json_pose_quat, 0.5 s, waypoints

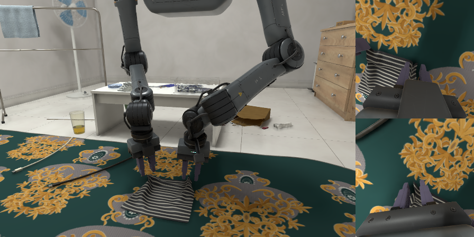R 289 -73 180, -16 0 -99, -70 70 11, 28. L 290 78 180, -16 -14 -98, -17 98 -11, 28. Base. Camera 977 233 584, -92 -26 -29, -27 96 -1
{"right": {"position": [0.289, -0.073, 0.180], "rotation": [0.076, 0.384, -0.920, -0.031], "gripper": 0.028}, "left": {"position": [0.290, 0.078, 0.180], "rotation": [0.087, 0.083, -0.991, 0.062], "gripper": 0.028}, "base": [0.000, 0.000, 0.000]}

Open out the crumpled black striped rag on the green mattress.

{"right": {"position": [0.297, -0.091, 0.215], "rotation": [0.050, 0.450, -0.891, -0.019], "gripper": 0.060}, "left": {"position": [0.296, 0.096, 0.216], "rotation": [0.060, 0.258, -0.963, 0.052], "gripper": 0.060}}
